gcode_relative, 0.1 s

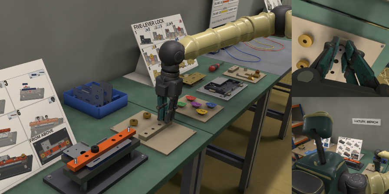R 662 -206 45, 0 0 -100, -100 7 0, 17. Camera 186 718 594, 47 -77 -42, -84 -54 5

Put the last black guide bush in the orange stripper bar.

G91 G1 X-0.1 Y0.5 Z6.4 A0.0 B0.0 C0.0 S0.0
